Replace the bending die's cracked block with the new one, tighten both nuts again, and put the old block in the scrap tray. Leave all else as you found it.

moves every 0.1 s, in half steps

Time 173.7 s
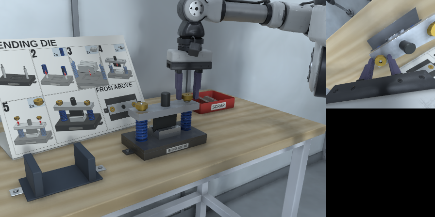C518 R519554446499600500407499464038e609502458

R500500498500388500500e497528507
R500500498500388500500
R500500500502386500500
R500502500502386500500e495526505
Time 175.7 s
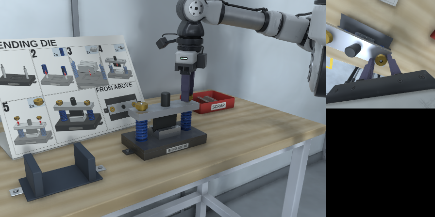C518 R519554446500600500521500598038e607510460

R500500500500432500500
R500500500500474500500
R500500500
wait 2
R500500498498500500500
hold
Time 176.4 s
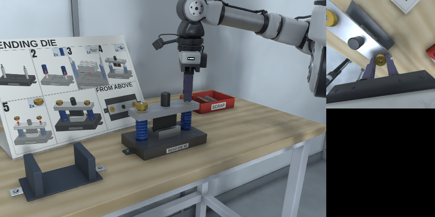C518 R519554447500600500500500600029e607513461

hold
R500500498500546500500e502484498
R500500498500592500500
R500500498498612500500e505470495
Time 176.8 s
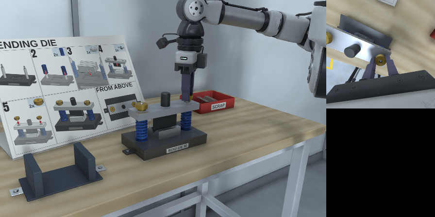C518 R519554447500600500541500591029e608510460

R500500498500614500500
R500500498500614502500e509472494
R500500498500614502500
R500500498500614500500e503468493
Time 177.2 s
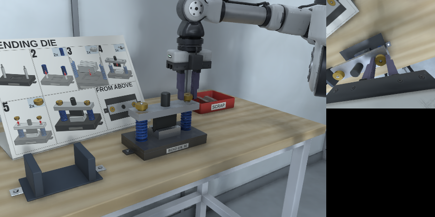C518 R519554447500600501595500531029e608504459

R500500498498612500500e504464491
R500500498498612500500
R500500498498614500500e504466491
R500500500500614502500
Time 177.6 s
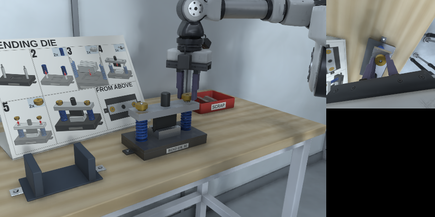C518 R519554446500600500587500451029e609497457

R500500500500612500500e503458487
R500500500500612500500
R500500498500614500500e499488496
R500500498500614500500
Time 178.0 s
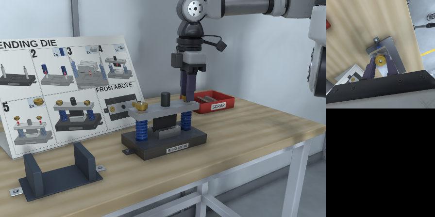C518 R519554446500600500523500403029e609491455

R500500498500612500500e502492498
R500500498500612500500e502504502
R502500500500614500500
R500500498500614500500e501510504
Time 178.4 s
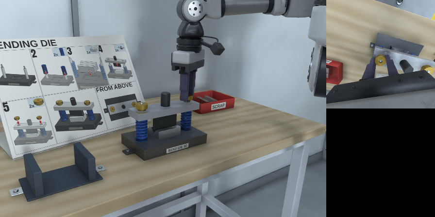C518 R519554447500600500444500417029e609490455

R500500498500612500500
R500500498500612500500e502494498
R500500498500614500500e502504502
R500500498500614500500
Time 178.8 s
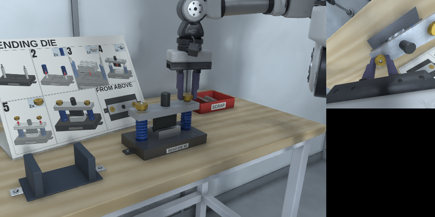C518 R519554447500600500401500485029e609490455

R500500498500612500500e503508503
R500500498500612502500
R500500498500612502500
R500500498500614500500e504496499
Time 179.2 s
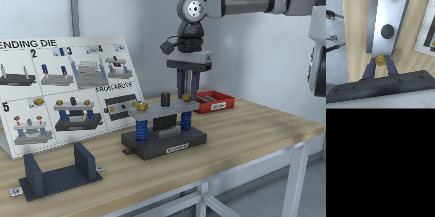C518 R519555447500600500421500562029e609489455

R500500498500606500510
R500500498500566502500
R500500498500526502500
hold
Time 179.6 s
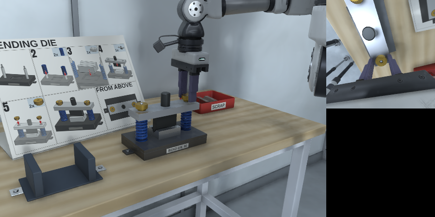C518 R519555446499600500453500588039e609488454

R500498502500492500500
R500500502500452500500
R500500500500412500500
R500500500500392500500
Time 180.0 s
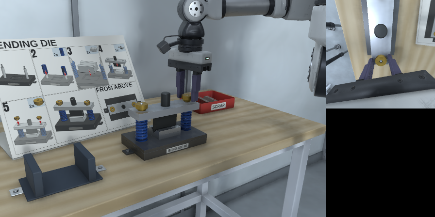C518 R519554446499600500420500560039e610492456

R500500500500388500500e496536511
R500500500502386500500
R500502500502386500500
R500502500500386498500e494534510
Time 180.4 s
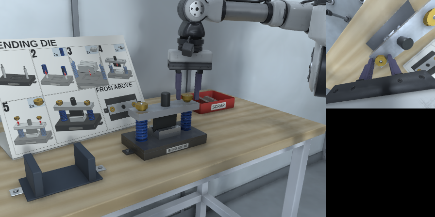C518 R519555446499600500402499482039e609501458

R500500500500388498500
R500500500500388500500
R500500500500386500500e497530507
R500500500500386500500
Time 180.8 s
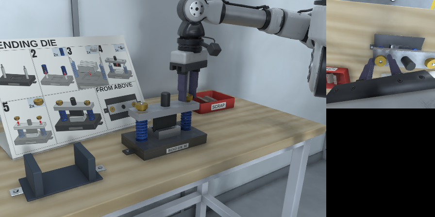C518 R519554446499600500447499415039e608507460

R500500498500388500500e491522504
R500502500500388500500
R498500500502386500500e500492500
R500500500502386500500e502482498
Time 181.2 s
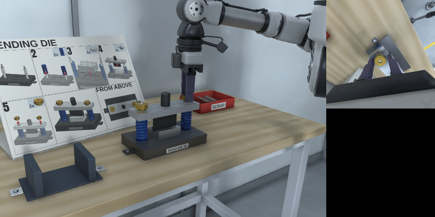C518 R519554446500600500526500404039e608511460

R502500500500388500500
R500500500500388500500e500514502
R498500500500386500500e500484498
R500500500500386500500
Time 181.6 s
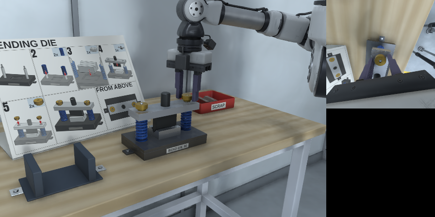C518 R519555446500600500589500454039e608510460

R500500500500388500500e498514502
R500500500500388500500e500498500
R500500500502386500500e502482498
R500500500500386500500
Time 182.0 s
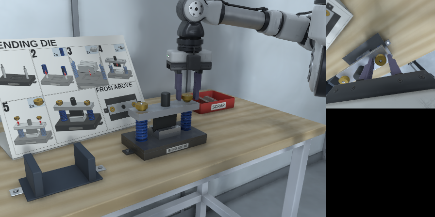C518 R519554446500600500594500534039e608509460

R500500500500386500500e498516502
R500500500500388500500e502488498
R500500500500388500500e502486498
R500500500500386500500e498504500
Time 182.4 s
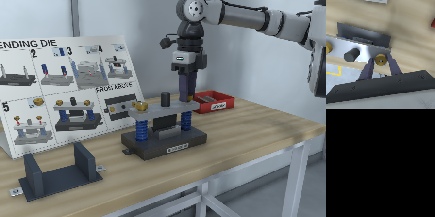C518 R519554446500600500539500592039e608509460

R500500500500394500477
R500500500500432500500
R500500500500474500500
R500500500
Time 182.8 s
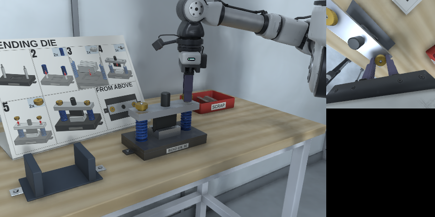C518 R519554447500600500498500600029e607513461

R500500498500500500500
hold
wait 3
R500500498498546500500e502486498
R500500498498592500500
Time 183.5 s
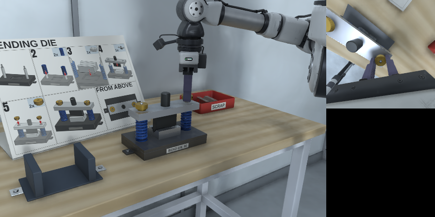C518 R519555447500600500520500598029e607512461

R500500498500614500500e509472496
R500500498500614500500
R500500498500614500500e507470494
R500500498500614500500
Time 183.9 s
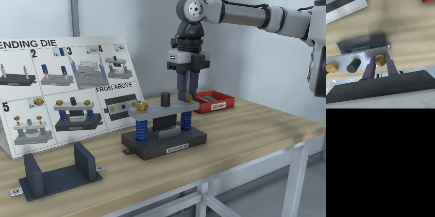C518 R519555447500600500586500552029e608506460

R500500498500614500500e507464492
R500500498500614502500
R500500498500614502500e504466491
R500500498500614500500
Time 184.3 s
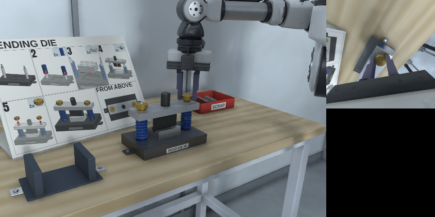C518 R519555447500600500596500472029e609499458

R500500498498614500500e504462489
R500500498498612502500
R500500498500612500500e501460487
R500500498500614500500e501480494
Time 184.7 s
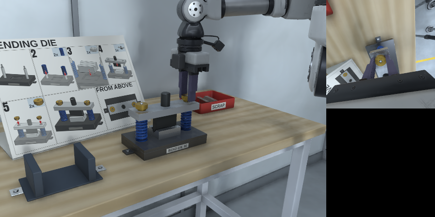C518 R519555447500600500544500410029e609491456

R500500498500614500500e502498500
R500500498500614500500
R500500498500612500500e500504502
R500500498500612500500
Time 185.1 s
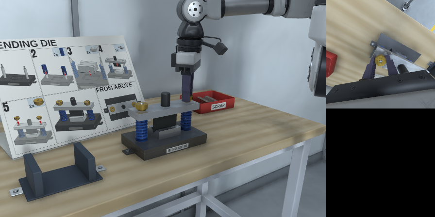C518 R519555447500600500464500407029e609490455

R500500498500614500500e504502501
R500500498500614502500e502502500
R500500498500614500500
R500500498500614500500e500506502
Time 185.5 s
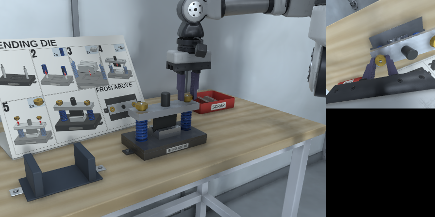C518 R519555447500600500407500464029e609489455

R500500498498614500500
R500500498498612500500e502504502
R500500498500612502500e502500500
R500500498500614502500
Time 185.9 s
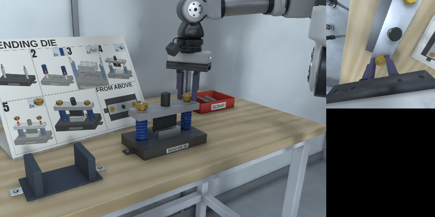C518 R519555447500600500410500544029e609490455

R500500498500614500500
R500500498500606500510e502492498
R500500498500566500500e505512505
R500500498500526500500
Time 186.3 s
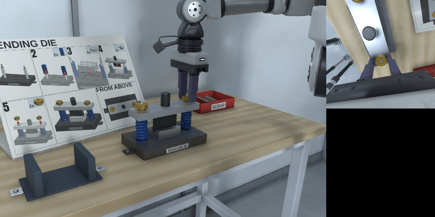C518 R519555446500600500451500587039e609489455

hold
R500500502500492500500
R500500502500452500500
R500500500500412500500
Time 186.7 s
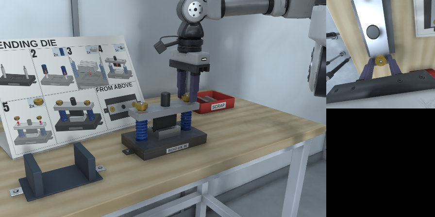C518 R519555446500600500434500575039e609491455

R500500500500392500500e503538512
R500500500500388500500
R500500500500386500500e498532509
R500502500500386500500
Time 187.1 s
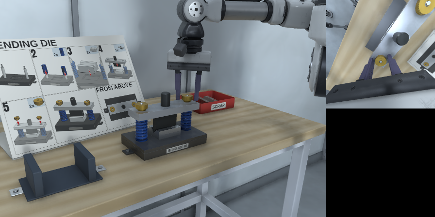C518 R519555446499600500400499502039e609499458

R500500500500388500500
R500500498500388500500e495532507
R500500500500386500500
R500500500500386500500
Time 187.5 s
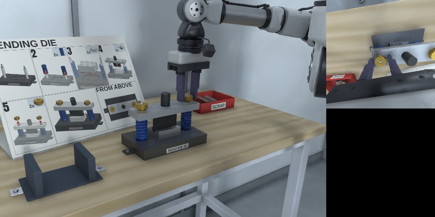C518 R519555446499600500431499428039e609506459

R500500500500388500500e495526505
R500502500502388500500
R500500500502386500500e493518504
R500500500500386500500e498490498
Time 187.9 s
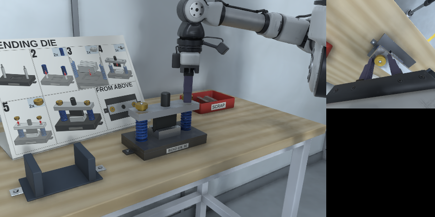C518 R519555446499600500506500400039e608511460

R500500500500386500500e502486498
R500500500500388500500
R500500500500388500500e498512502
R500500500502386500500e500484498
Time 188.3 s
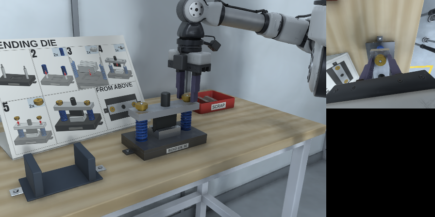C518 R519555446499600499577500437039e608511460

R500500500502386500500e504488499
R500500500500388500500
R500500500500388500500e498518502
R500500500500386500500e502488498
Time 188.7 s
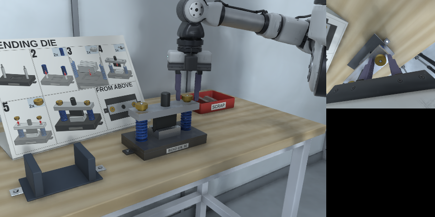C518 R519555446499600500599501514039e607512461

R500500500500386500500e500488498
R500500500500388500500
R500500500500388500500e500500500
R500500500500386500500e502486498
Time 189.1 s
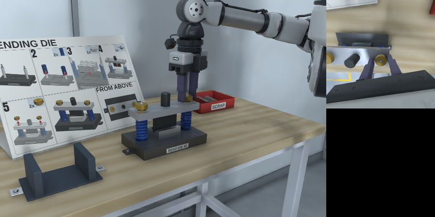C518 R519555446500600500557500582039e608511460

R500498500500386500500e502496500
R500500500500394500477
R500500500500432500500
R500500500500474500500
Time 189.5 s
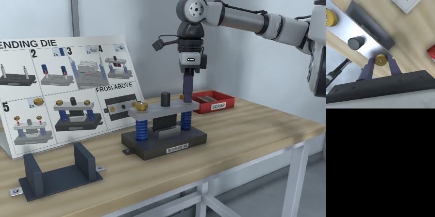C518 R519555446500600500499500600039e607513461

hold
R500502500500500500500
hold
hold
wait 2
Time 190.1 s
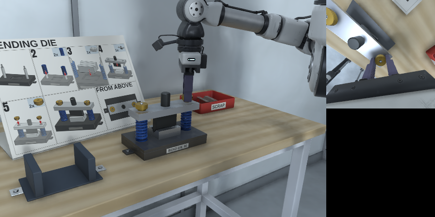C518 R519555447500600500498500600029e607513461

R500502498500546500500e502482498
R500502498500592500500
R500502498500612500500e503470495
R500502498500614500500
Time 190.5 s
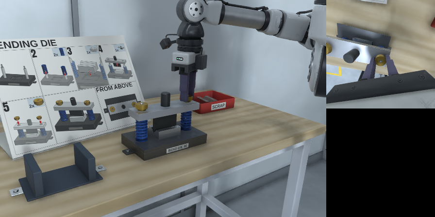C518 R519555447500600500557500582029e608508460

R500502498500614500500e505472495
R500502498500614500500
R500502498500614500500e505466493
R500502498500616500500
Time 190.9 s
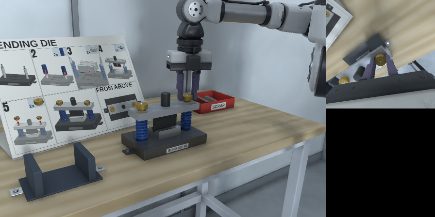C518 R519555447500600500599500513029e609502459

R500502498500616502500e506464490
R500500498500614502500
R500500498500614500500e502462489
R500500498498614500500
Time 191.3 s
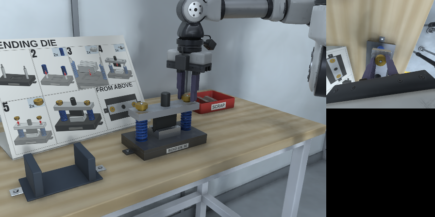C518 R519555447500600500576500435029e609495457

R500500498500614502500e503462487
R500500498500612502500e503480493
R500500498500612500500e502492498
R500500498500614500500e500494498
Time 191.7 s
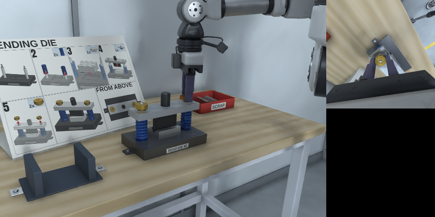C518 R519555447500600500515500401029e609491455

R500500498500614500500e498506502
R500500498500614500500
R500500498500614500500e502498500
R500500498500614502500e502502500
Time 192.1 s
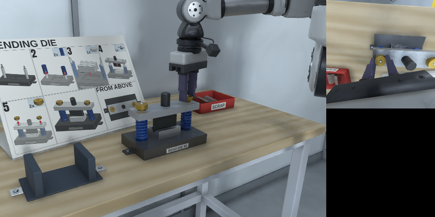C518 R519555447500600500429500430029e609490455

R500500498500612502500
R500500498500612500500e503508503
R500500498498614500500
R500500498498614502500e502502500
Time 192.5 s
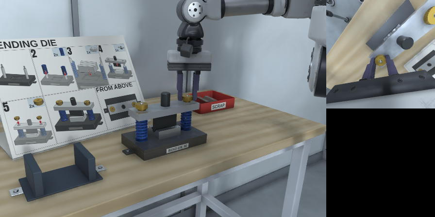C518 R519555446500600500400500505029e609490455

R500500498500614502500e502500500
R500500498500612502500
R500500498500612502500
R500500498500606502510e503496497
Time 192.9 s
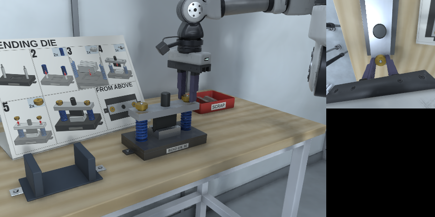C518 R519555446500600500435500576029e609488455

R500500498500568502500
R500500498500526502500
hold
hold
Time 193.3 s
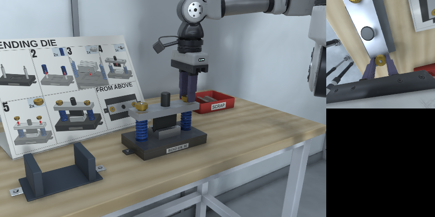C518 R519555446500600500453500588029e609488455

hold
hold
R500500502
R500500502500492500500
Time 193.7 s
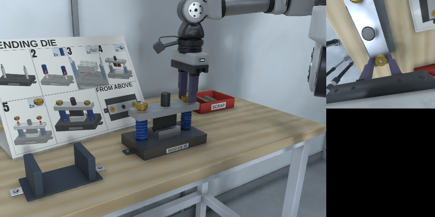C518 R519555446499600500452500588039e609489455

R500500500500454500500
R500500500500412500500
R500500500500392500500
R500502500500388500500e498536511
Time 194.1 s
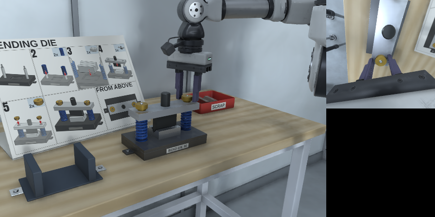C518 R519555446499600500410499543039e610495457

R500500500500386500500
R500500500502386500500
R500500500502388500500e496534509
R500502498500388498500
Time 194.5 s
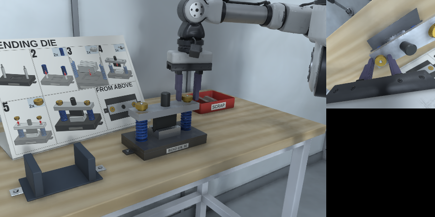C518 R519555446499600500407499463039e609503459

R500500500500386498500e495528507
R500500500500386500500
R500500500500386500500e497526505
R500502500500388500500
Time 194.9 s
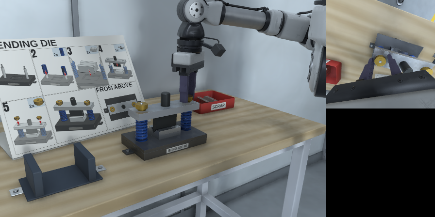C518 R519555446499600500466499406039e608509460

R500502500502388500500
R500500500502386500500e498500500
R500498500500386500500e503480497
R500498500500388500500
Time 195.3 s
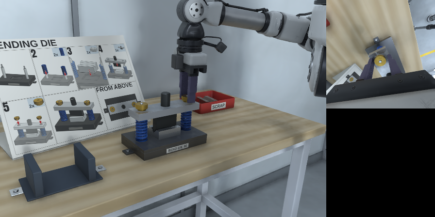C518 R519555446499600500546500411039e608510460

R500500500500388500500e498516502
R500502500500386500500e500490498
R500500500500386500500e502484498
R500500500500388500500
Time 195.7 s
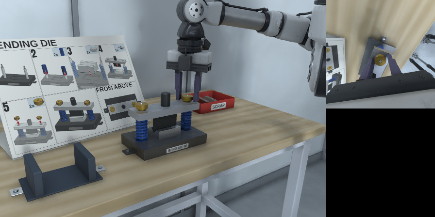C518 R519555446499600500596500473039e608510460

R500500500500388500500e495520503
R500500500500386500500e500488498
R500500500502386500500e502480498
R500500500500388500500
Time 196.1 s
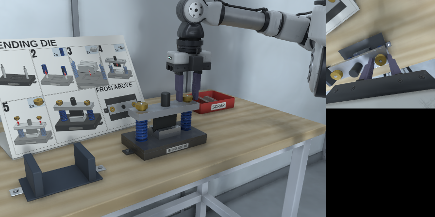C518 R519555446500600500585500553039e608510460

R500500500500386500500e495522503
R500500500500386500500e504496499
R500500500500386500500e503482497
R500500500500396500478
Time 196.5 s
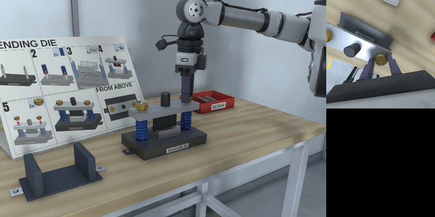C518 R519555446500600500519500598039e608510460

R500500500500432500500
hold
R500500500500496500500
hold
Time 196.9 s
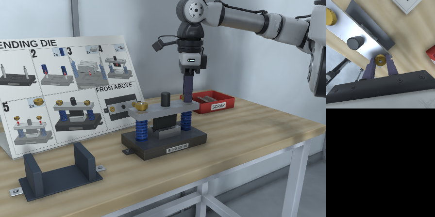C518 R519555447500600500498500600029e607512461

hold
hold
hold
R500500498498546500500e502486498
R500500498498592500500
